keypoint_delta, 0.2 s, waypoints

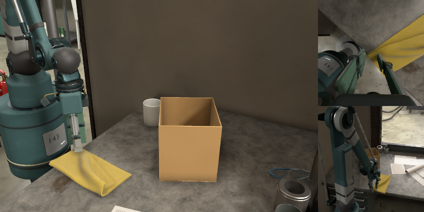R -294 585 907, 0 100 0, 24 0 -97, 46. Camera 622, 0 44 90, 100 0 0

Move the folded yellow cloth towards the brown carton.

R501482499
